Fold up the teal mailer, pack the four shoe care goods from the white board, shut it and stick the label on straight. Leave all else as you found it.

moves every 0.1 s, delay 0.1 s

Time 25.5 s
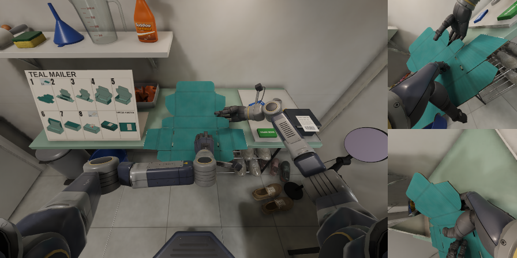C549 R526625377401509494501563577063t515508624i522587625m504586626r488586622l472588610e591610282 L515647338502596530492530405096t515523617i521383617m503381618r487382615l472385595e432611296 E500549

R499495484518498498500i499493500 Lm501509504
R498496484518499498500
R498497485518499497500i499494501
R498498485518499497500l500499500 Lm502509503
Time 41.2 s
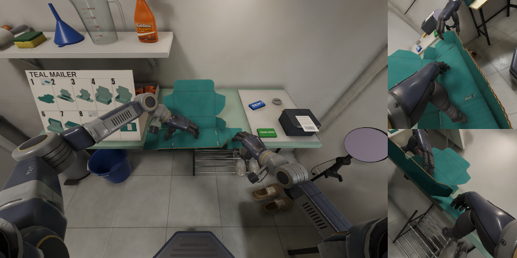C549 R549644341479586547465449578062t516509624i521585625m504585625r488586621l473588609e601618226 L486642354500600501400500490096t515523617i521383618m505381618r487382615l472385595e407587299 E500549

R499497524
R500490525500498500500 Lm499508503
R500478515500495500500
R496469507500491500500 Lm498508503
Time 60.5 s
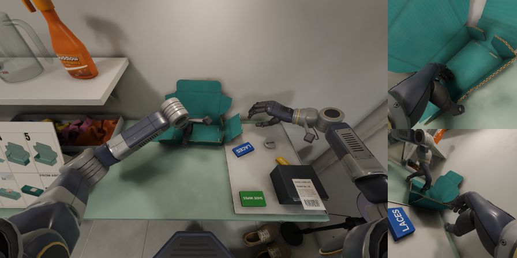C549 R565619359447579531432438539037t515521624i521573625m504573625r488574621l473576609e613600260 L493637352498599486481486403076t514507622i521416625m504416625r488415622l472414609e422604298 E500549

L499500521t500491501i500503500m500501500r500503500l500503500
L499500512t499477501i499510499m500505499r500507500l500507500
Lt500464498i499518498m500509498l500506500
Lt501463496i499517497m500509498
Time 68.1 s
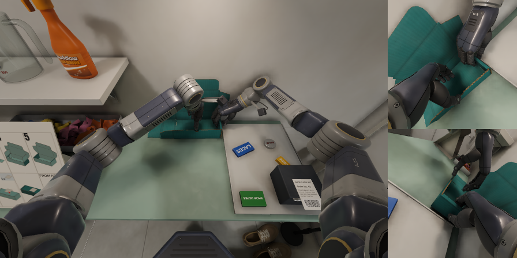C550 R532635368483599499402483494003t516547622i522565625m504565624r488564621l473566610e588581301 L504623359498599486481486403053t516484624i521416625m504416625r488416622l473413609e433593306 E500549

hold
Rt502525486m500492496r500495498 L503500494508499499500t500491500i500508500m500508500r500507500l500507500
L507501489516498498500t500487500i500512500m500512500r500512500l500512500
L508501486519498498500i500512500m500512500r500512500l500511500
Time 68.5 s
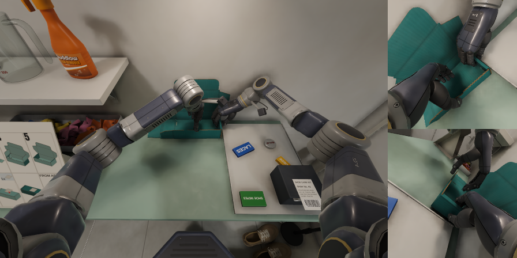C550 R532635368483599499402483494003t516547622i522565625m504565624r488564621l473566610e588581300 L505623358498600491482491402057t515489624i521417625m504417625r488417622l473415609e432595305 E500549

L507500486519498497500t500497500i499502500m500501500r500506500e492513491
L507500487518498497500t501486498i499507499m500503499r500504500l500505500
L508501487518498497500t500498500i500503500m500504500
L509502487518498497500t500498500i500504500m500505500
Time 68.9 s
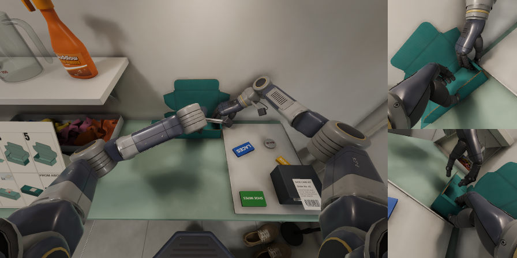C549 R532635368483599499402483494003t516547622i522565625m504565623r487564621l473566610e588581301 L508623354502599516485516403037t515478624i521427625m504426626r488428622l473426609e429601302 E500549

L511502487519498498500t500492498i500506499m500504499
Rt502524487l501500499 L514503489519498498500t500502501i500501500m500501500
L520504491518499497500i500499500e513508497
L532506494517499498500e525505502
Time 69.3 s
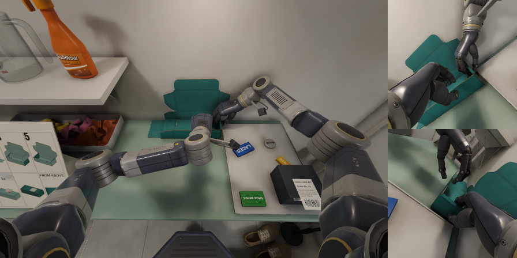C549 R532635368483599499402483494003t516547622i522565625m504565623r487564621l473566609e588581301 L513624350505589546489546412021t516469623i521434625m504432625r488430622l473429609e430607298 E500549

L539507497516500498500e535503504
L527505498510500499500
L509502499
hold
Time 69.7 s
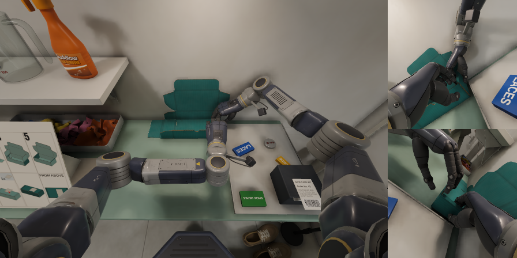C550 R532635368483599499402483494003t516547622i522565625m504565623r487564621l473566609e588581301 L527626349507577564491564424029t515475625i521431625m504431625r488430622l473429609e441609298 E500549

hold
hold
Rt502523488m500491496r501494498
L499501501
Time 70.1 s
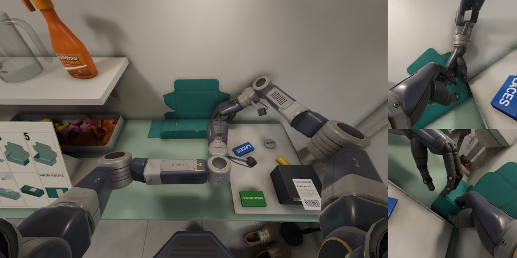C549 R532635368483599499402483494003t516547622i522565625m504565623r487564621l473566609e588581301 L527626349508577564491564424029t515475625i521431625m504431625r488430622l473429609e442609298 E500549

L498504505
R498500499 L498507506499500500500
R496501499500500498500 L499509503
R495501499500500497500 L499509501499500500500
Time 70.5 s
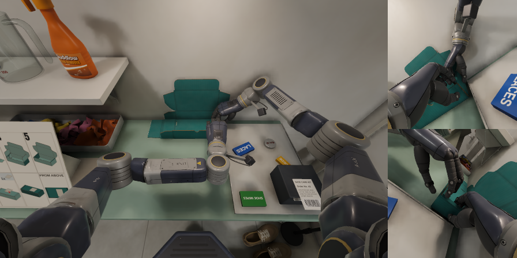C549 R532636368483599499402483494003t516546623i522565625m504564623r488564621l473566609e588581301 L527628351508577563491564423029t515475625i521431625m504431625r488430622l473429609e441609298 E500549

R495501499500501497500e497495503 L499508501498500500500
R494501499500501497500 L499509501
R494502499500500497500 L499510501i501503500
R494502499i499487495l499500500 L499511502497500501500i501504500
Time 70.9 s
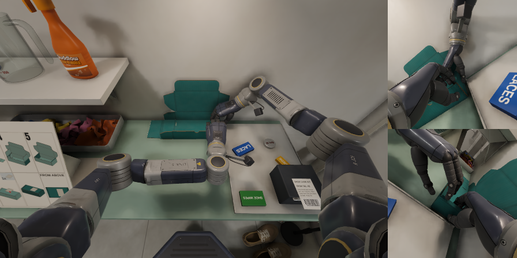C549 R531637369489599500401489494003t516545623i521564625m504563623r488563621l473566609e587580302 L527630352508577563492564423031t515475625i521427625m504431625r488430622l473429609e441610298 E500549

R494502499 Li501506500
Rt502526487i499488496m501493497 Li500508500
Li500509500
Li500510500
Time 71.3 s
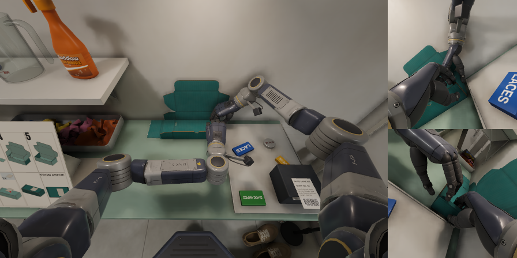C549 R531637369490599500401490494003t515545623i521563624m504563623r488562620l473566609e587580303 L527630352508577563492564423032t515475625i521426626m504431625r488430622l473429609e441610298 E500549

Li501511499
Rt501514494i500494498m500497498r500498499
Rt500501500i500499500m499500500r500499500 Li500512498
Rt500499500i500502500m500502500r500502500l500502500 Li500512498
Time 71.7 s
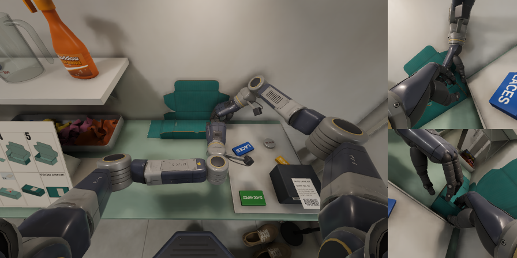C549 R531637369490599500401490494004t516544623i521563624m504563623r488562620l473566609e587580303 L527630352508577563492564423031t515475625i521427626m504431625r488430622l473429609e441610298 E500549

Rt500498500i500503500m500503500r500503500l500503500 L499510501i500513498
R496502500500500500500i500503500l500501500
Ri500501500m500499500r500500501l500498500 Li500513497
R498500499i500497500m500497500r500497500 Li499514497
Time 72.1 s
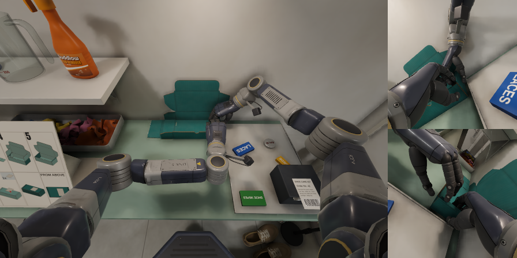C549 R530637369490599500401490494012t516538624i521566624m504565623r488565620l473568609e587580303 L527630352508577563492564423031t515475625i522428626m504431625r488430622l473429609e441610298 E500549

R499498499t499504498i500495500m500495500 L499510501496500501500
R499497499i500495500m500495500 L499510501495500501500i499514497
Rt499505498 Li499515496
Rt500506498
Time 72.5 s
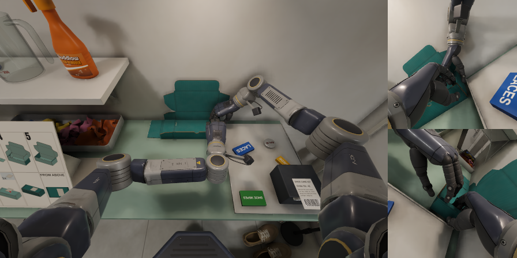C549 R530636369490599500401490494008t515538624i521562625m504561623r488562621l473565609e587580303 L527630352509578562492563422030t515475625i521429626m504431625r488430622l473429609e441610298 E500549

hold
Rt500507498i500499500 Li500515496
Rt501512496i500496499m500501501r499497501l500495501 L498504498i500516496
Rt503524489i499489496m500497499 L496492496496500502500
Rt505533482i499483493m500493498 L487481494494500502500i499516496e491492505
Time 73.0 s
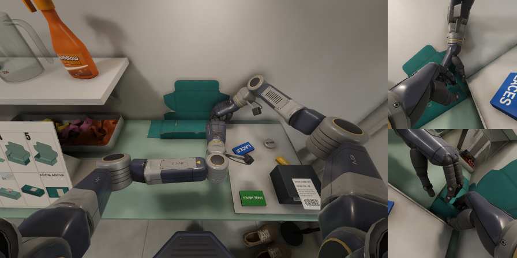C549 R530636368490599500401490494007t515538624i521561625m504560623r488562621l473565609e587580303 L527630352508578562492562422030t515475625i521429625m504431625r488430622l473429609e441610298 E500549

Rt504530483m500491496r501495498 L472475494492500501500e478491504
Ri499482492r501493497l500498499 L461474495490500501500i500492503e469492500
Rt503528484 L458478497489499501500i500487504e469493497
Rr501495498 L457483498488498501500e470493495
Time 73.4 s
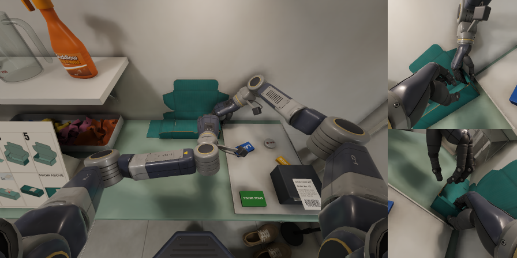C549 R530636368490599500401490494003t516542622i521561625m504561624r487560621l472561610e587579302 L516620349507585552490553416023t515475625i521444622m504431625r488430622l473429609e433607299 E500549

Ri500482493 L454488498486497501500i500494501e470495493
R500500494500499500500 L453491498485497501500e472496491
R500500484500496500500 L453492499485496501500e474494492
R501500477500494500500 L453491499486495501500
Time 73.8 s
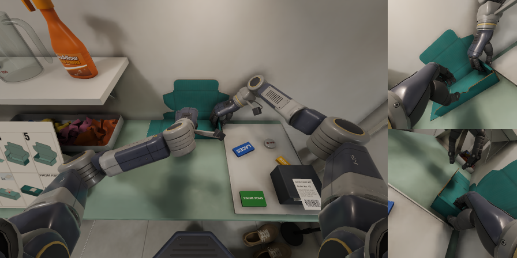C550 R530636367490599499401490493003t516542622i521561625m504560623r488559621l472560609e588579302 L496615348504594534493534406029t515475625i521432625m504431625r488430622l473429609e420605295 E500549

R501499476500493500500 L453492499486496502500
R500499481500494500500 L464494499489497501500
Rt501528485i499481492m501492497r500498499l500499500 L482497499494498500500
hold
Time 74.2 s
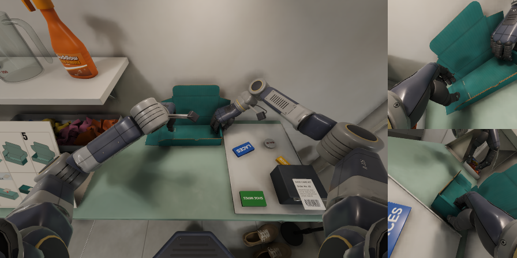C549 R530636358490599499402490484003t517543622i521561625m504560623r488558621l472559609e593581298 L478612348501599516498516401029t515475625i521432625m504431625r488430622l473429609e410603292 E500549

hold
hold
hold
L500500499 B499500500
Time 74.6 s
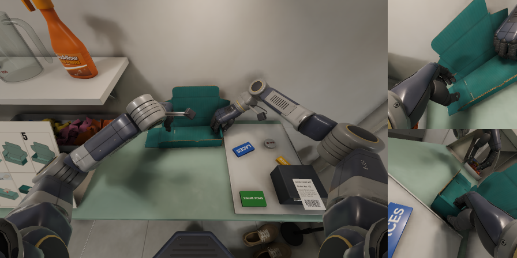C550 R530636358490599498402489484003t517542622i522561625m504560624r488559621l472558609e593581298 L476612347501599514499514401029t515475625i521432625m504431625r488430622l473429609e410602292 E500549

B494501500
B484501500
B472502499
R500498495t500527486l500501500 B461503499
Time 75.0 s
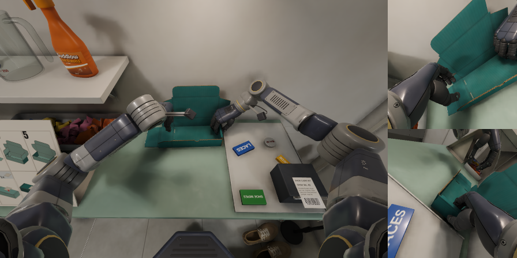C550 R530636357490599498402489484003t517542622i522561625m504560624r488558621l472558609e593580295 L476613347501599513499513401029t515475625i521432625m504431625r488430622l473429609e410602289 E500549

B452504499
B445504499
B440505499
B436505499
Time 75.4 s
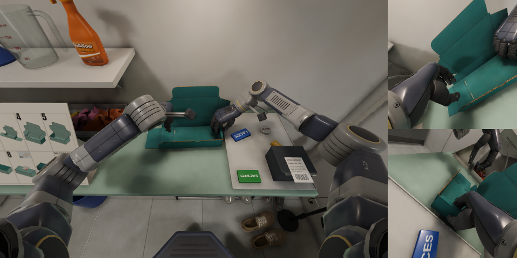C550 R530636357490599498402490484003t516542623i522561625m504560624r488559621l472559609e594581297 L477612347501599514499514401029t515475625i521432625m504431625r488430622l473429609e410602291 E500549

B435505499
B436505499
Rm500491496l500499500 B439505499
B444504499
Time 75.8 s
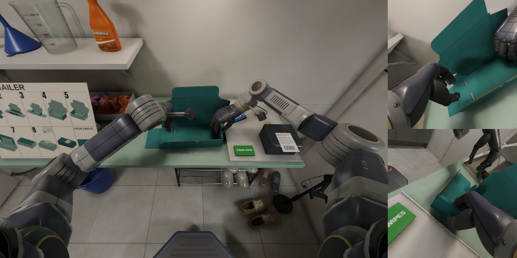C549 R530636358490599498402490484003t516542623i522561625m504560624r488559621l472559609e593581298 L477612348501599514499514401029t515475625i521432625m504431625r488430622l473429609e410602292 E500549

B451503499
B460503499
B470503499
B481502500
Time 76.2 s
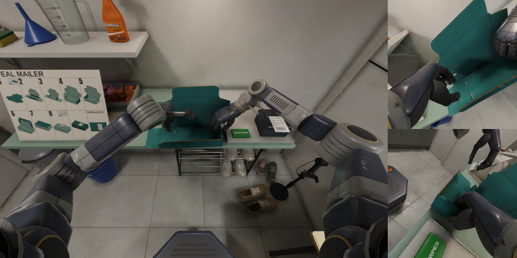C549 R530636359490599499402490484003t516542623i522561625m504560624r488558621l472559609e593581299 L477612348501599514499514401029t515475625i521432625m504431625r488430622l473429609e410603293 E500549

hold
hold
hold
hold
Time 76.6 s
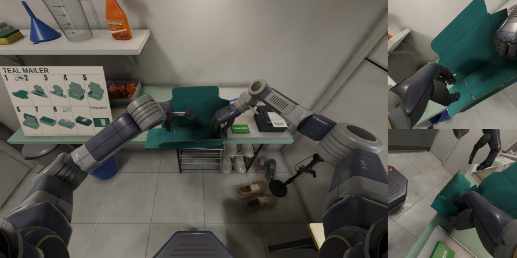C549 R530636358490599498402490484003t516542623i522561625m504560624r488558621l472559609e593581299 L477612348501599514499514401029t515475625i521432625m504431625r488430622l473429609e410603292 E500549

Rt499527486m501491495
hold
hold
hold
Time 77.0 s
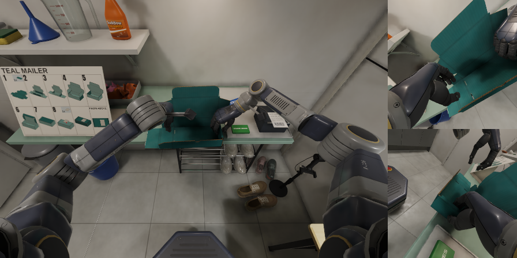C549 R530636358490599498402490484003t516542623i522561625m504559623r488558621l472559609e593581298 L477612347501599514499514401029t515475625i521432625m504431625r488430622l473429609e410602292 E500549

hold
Le509512497
Le519524493
Le523526492
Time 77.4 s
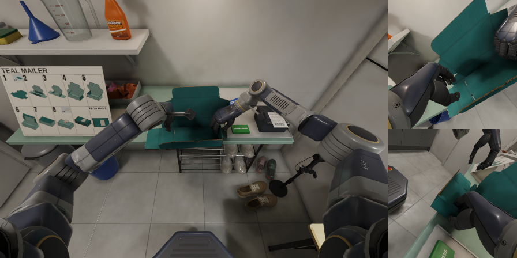C549 R530636358490599498402490484003t516542623i522561625m505560623r488559621l472559609e593581298 L477612348501599514499514401029t515475625i521432625m504431625r488430622l473429609e412604291 E500549

L500499499e524524492
Le525522491
L500500499e520516493
Le509508496
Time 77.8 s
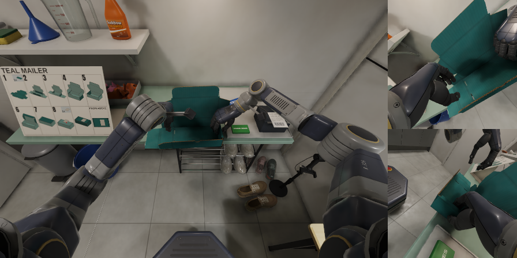C549 R530636358490599498402490484003t516542623i522561625m505560623r488559621l472559609e593581298 L477612348501599514499514401029t515475625i521432625m504431625r488430622l473429609e422615287 E500549

hold
Rt499526487i498481492
hold
hold
L490507504497497500500t500507500i500492500m500492500r500493500l500492500
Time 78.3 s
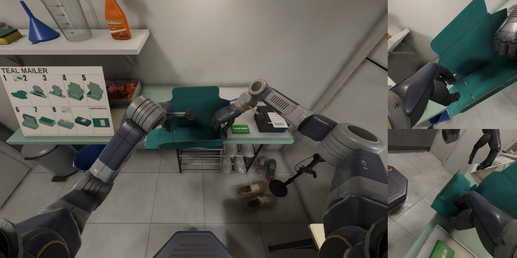C549 R530636358490599498402490484003t516542623i521561624m505559623r488558621l472559609e593581298 L477612347501599514499514401029t515475625i521432625m504431625r488430622l473429609e424617286 E500549

L480516510494494500500t500516500i500484500m500484500r500488500l500484500
L476520514495496500500t500523500i500477500m500479500r500479500l500478498
L479520514t500527500i500474500m500476500r500479501l500478495
L487512508499500500500t500526497i500478498m500474499r500471497l500482493
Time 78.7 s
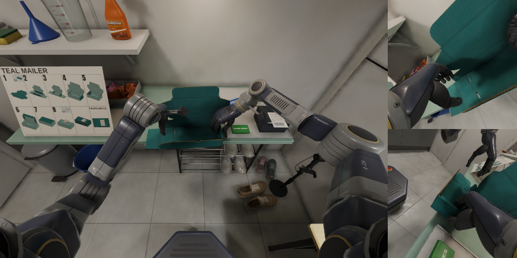C550 R530636358490599498402490484003t515542623i521561624m505559623r488558621l472559609e593581298 L469619352500600507504507400065t515493625i521413626m504414626r488414622l472409609e423618284 E500549

Lt500523493i500477491m500476494r500474493l499478486
L500499499t501523489i500476486m500476488r500471486l499479484
Lt501524484i500478485m500479486r500477485l498482484
Lt497516488i500486490l498490490
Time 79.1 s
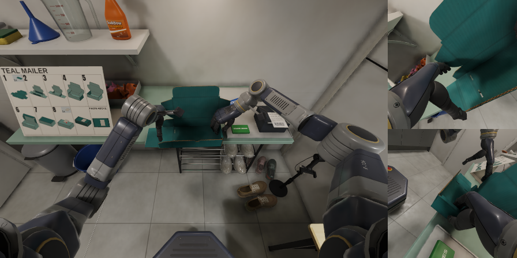C549 R530636358490599498402490484003t516542623i521561624m505559623r488558620l472558609e593581298 L467621354500600507504507400096t516523617i521383617m504383618r488380613l472384593e422620282 E500549

Lt499508493i500490491m500490493r500493494l498493492
Lt499502497i500492493
Lt501501498i501493493
L500506502500501500500m500499499
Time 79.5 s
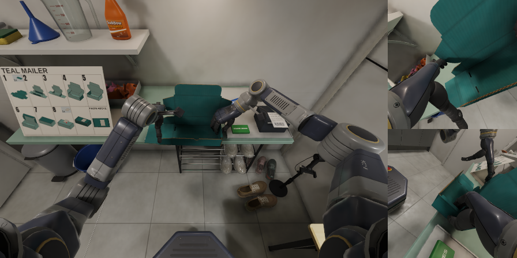C549 R530636358490599498402490484003t516542623i520561624m505559623r488557620l472558609e593581298 L467621354500600507504507400096t515535608i521371607m504371609r488369605l469375584e422620282 E500549

L501519509500503500500
L502530511500504500500i500499500
L501535506i500500501
Rt498526487l500501500 L500530501i500501502e501511484
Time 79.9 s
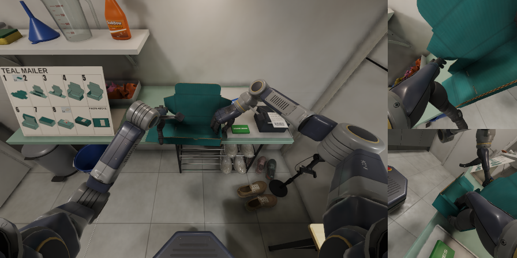C549 R530636358490599498402490484003t516542623i520561625m505559623r488557620l472558609e593581298 L467631357500600506500506400096t515536606i521367603m504370608r488369605l469375583e422622279 E500549

L500515499i500502502e499505492
Li500503502
Li500503503
hold
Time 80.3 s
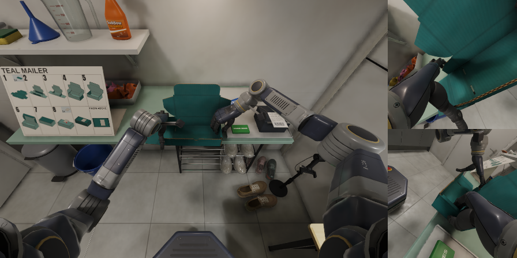C549 R530636358490599498402490484003t516541623i520561624m505559623r488557620l472559609e593581298 L467637357500600507500507400096t515537606i521368605m504370608r488369605l469375583e422625275 E500549

Li500502502
Lm500508507r500508507l502506508
Lm500512510r500513510l503510511
Li500501500m500512509r500513510l502510511
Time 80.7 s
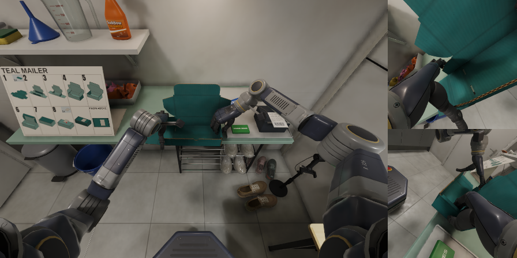C549 R530636358490599498402490484003t516541623i520561624m505559623r488557620l472559609e593581298 L467637357500600507500507400096t515537606i521370607m504373612r488373608l470378587e422625275 E500549

Lm500513509r500513509l501510509
Rt497525488r500498500l500499500 L500501500t500492506i500505503m500500499r500499499l500500499
Lt500481512i500510506m500501498l500497497
L501500500t501470516i499516508m500502497
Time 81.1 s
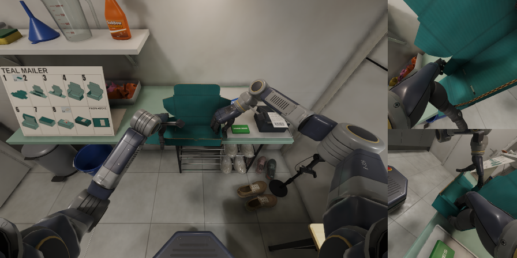C549 R530636358490599498402490484003t516541623i520561624m505559623r488557620l472559609e593581298 L467637358500600506500506400096t515534608i521373608m504382619r488384616l472386595e422625275 E500549

L502500499t501478511i500512506m500506500
L502501499t501485507i500512506m500507503r500502501l500502502
Rt497526487r500497499 L503502498t500491504i500511506m500506503r500503502
L503502499t500491503i500511505m500505502l500503503
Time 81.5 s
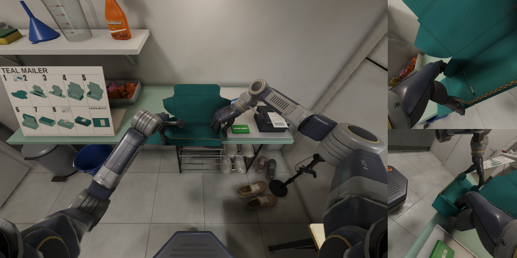C549 R530636358490599498402490484003t516541623i520561624m505559623r488556620l472559609e593581298 L468637358500600507500507400096t515510621i520384614m504387618r488380613l472383592e423625275 E500549

L503502499t500490503i501511505m500505503r500504503l500503503
L503502499t501488501i501511504m500506503r500505504l500505504
L503501499t502488501i501511505m500507504r500506504l500506504
L503501498t501486500i501512505m500509504r500508505l500507505
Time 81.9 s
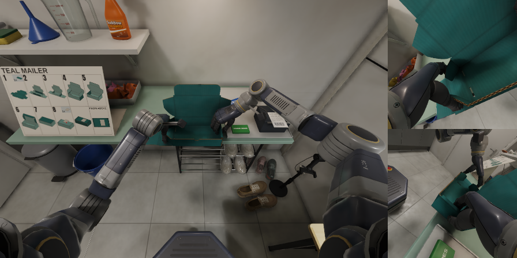C549 R531636358490599498402490484003t515541623i520560624m505559623r487556620l472559609e593581298 L469637358500600507500507400086t514496625i520397620m504395622r488385617l472389597e423625275 E500549

L503501498t501483501i500517507m500519503r500510504l500508505
Lt501478501i500520506m500516501r500516502l500512507
L501500499t502474495i500524501m500520498r500518501l501514507
Lt503478494i500516498r500517500l501514506
